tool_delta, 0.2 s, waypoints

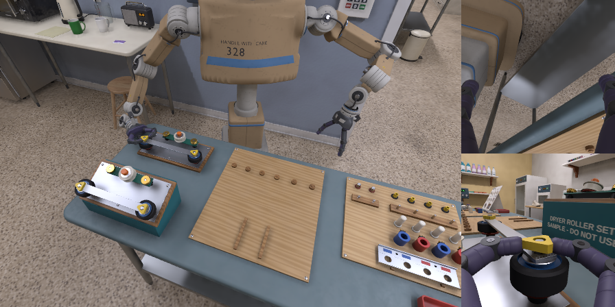R -350 698 770, 60 -22 -77, -79 0 -61, 23, tips 0 -22 130, 0 18 131. L 432 737 801, -24 97 -9, 37 0 -93, 126, tips 0 75 146, 0 -74 147. Base. Camera 1653, 0 71 70, 100 0 0

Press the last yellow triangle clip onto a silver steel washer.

R500500500500500500493t500503499i500495497 L500500500 B500500500
